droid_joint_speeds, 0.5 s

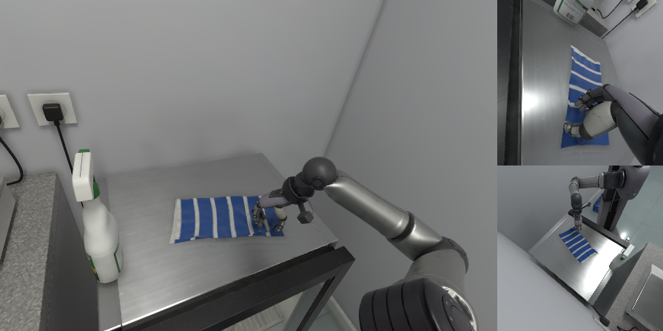R joints 121 131 76 130 -102 -82 7, 280 -409 944, -16 3 -99, 98 -11 -16, 33, tips 13 17 104, 17 62 105, 3 62 105, -10 62 103. Torso joints 754. Camera 262 38 1433, 17 -79 -58, -94 -31 15

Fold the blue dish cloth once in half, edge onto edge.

[0.14, -0.57, -0.36, -0.35, 0.28, 0.33, -0.43, 0.60, 0.000, 0.000, 0.000, 0.000, 0.000, 0.000, 0.000, 0.000, 0.000, 0.000, 0.000, 0.000, 0.000]
